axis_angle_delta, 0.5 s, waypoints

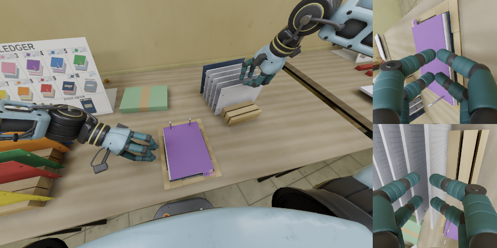R 476 -315 171, 32 5 -95, -94 -15 -32, 12, tips 19 -27 131, 19 1 127, -19 1 127, -19 -27 131. L 302 64 80, -20 -77 -61, 13 59 -79, 0, tips 19 10 130, 19 -6 129, -19 -8 129, -19 7 129. Base. Camera 125 -14 446, 58 -10 -80, -18 -98 0

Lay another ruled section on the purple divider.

right position: 0.0 0.0 0.0; gripper: 1.2; thumb: 0.0 -0.1 -0.1; index: 0.0 0.0 -0.1; middle: 0.0 0.0 0.0; ring: 0.0 0.0 0.0
left position: 2.4 3.1 6.5; rotation: 0.38 -0.50 -0.78 23.2; gripper: 0.6; thumb: 0.0 0.2 0.1; index: 0.0 -0.5 0.2; middle: 0.0 -0.4 0.2; ring: 0.0 0.4 0.2
base: 0.0 0.0 0.0
